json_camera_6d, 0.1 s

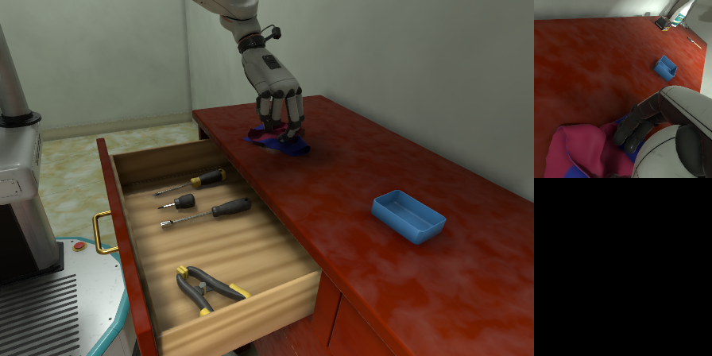R 24 -122 828, -6 84 54, 66 44 -60, 40, tips 21 38 176, 34 100 178, 9 99 177, -14 57 94, -30 56 85. Camera 1111, 5 -85 -52
{"arm": {"position": [0.024, -0.122, 0.828], "rotation": [0.744, -0.324, 0.584, 0.665, 0.438, -0.605], "gripper": 0.040, "thumb": [0.021, 0.038, 0.176], "index": [0.034, 0.100, 0.178], "middle": [0.009, 0.099, 0.177], "ring": [-0.014, 0.057, 0.094], "little": [-0.030, 0.056, 0.085]}}

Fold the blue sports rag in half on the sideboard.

{"arm": {"position": [0.017, -0.122, 0.834], "rotation": [0.744, -0.317, 0.588, 0.664, 0.441, -0.604], "gripper": 0.052, "thumb": [0.021, 0.031, 0.176], "index": [0.034, 0.108, 0.178], "middle": [0.009, 0.107, 0.177], "ring": [-0.014, 0.057, 0.094], "little": [-0.030, 0.056, 0.085]}}
